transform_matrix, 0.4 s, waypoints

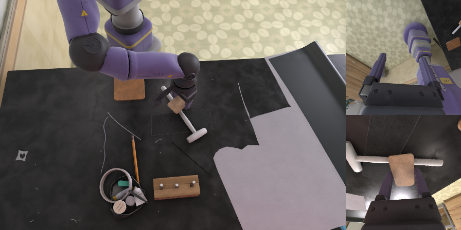R 371 -143 48, 1 0 -100, -99 12 -1, 43. L 320 259 410, 0 0 -100, 0 -100 0, 68. Camera 548 -450 728, -22 34 -92, 77 64 5
right matrix: -0.119 -0.993 0.006 0.371 -0.993 0.119 0.001 -0.143 -0.002 -0.006 -1.000 0.048; gripper: 0.043
left matrix: 1.000 0.001 0.003 0.320 0.001 -1.000 -0.003 0.259 0.003 0.003 -1.000 0.410; gripper: 0.068

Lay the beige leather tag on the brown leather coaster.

right matrix: -0.523 -0.853 -0.002 0.241 -0.853 0.523 -0.001 -0.188 0.002 0.001 -1.000 0.048; gripper: 0.040
left matrix: 1.000 0.001 0.004 0.320 0.001 -1.000 -0.002 0.259 0.003 0.002 -1.000 0.410
